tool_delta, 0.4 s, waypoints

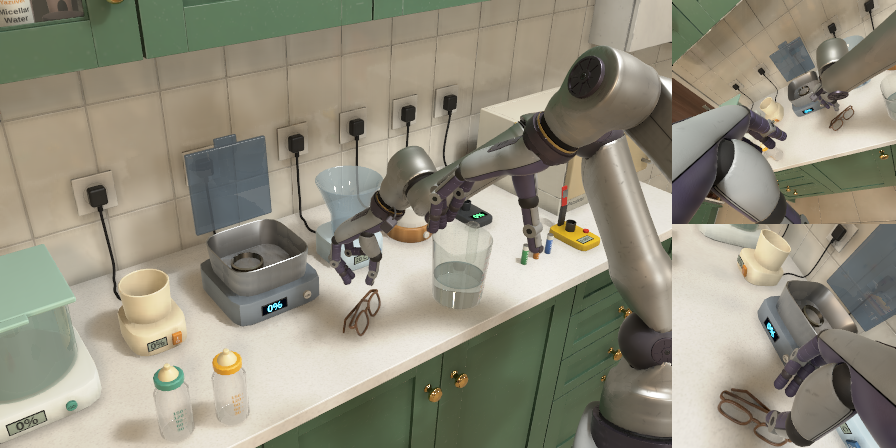R 39 727 1066, 11 99 -5, -91 12 39, 26, tips 17 30 137, 24 73 137, 6 73 137, -11 31 88. L 198 446 764, 0 100 0, 82 0 -57, 106, tips 17 12 136, 28 -115 137, 6 -116 138, -18 -116 134. Camera 832, 0 50 87, 100 1 0

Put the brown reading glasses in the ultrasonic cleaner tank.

R500501517500500500528t500483500i502516500m500516500r500500500
